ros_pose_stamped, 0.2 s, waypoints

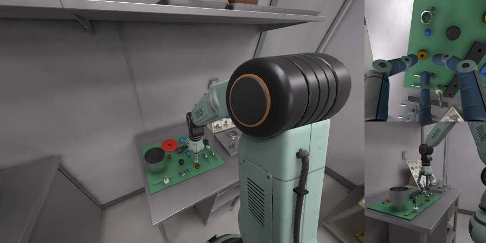R 376 -89 115, 0 -1 -100, 92 -40 0, 29, tips 0 -23 147, 20 11 147, -20 11 147. Base. Camera 48 167 665, 70 -39 -60, -49 -87 0
pose: {position: {x: 0.3762, y: -0.0886, z: 0.1146}, orientation: {x: 0.836, y: 0.548, z: -0.004, w: 0.001}}
gripper: {position: 0.0294}
thumb: {thumb_x: 0.0000, thumb_y: -0.0228, thumb_z: 0.1466}
index: {index_x: 0.0196, index_y: 0.0112, index_z: 0.1465}
middle: {middle_x: -0.0197, middle_y: 0.0113, middle_z: 0.1468}
base: {forward: 0.0000, left: 0.0000, turn_left: 0.000}

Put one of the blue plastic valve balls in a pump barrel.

pose: {position: {x: 0.3779, y: -0.0631, z: 0.0966}, orientation: {x: 0.831, y: 0.556, z: -0.002, w: 0.000}}
gripper: {position: 0.0297}
thumb: {thumb_x: 0.0000, thumb_y: -0.0230, thumb_z: 0.1466}
index: {index_x: 0.0204, index_y: 0.0111, index_z: 0.1472}
middle: {middle_x: -0.0200, middle_y: 0.0115, middle_z: 0.1469}
base: {forward: -0.0001, left: -0.0002, turn_left: 0.000}
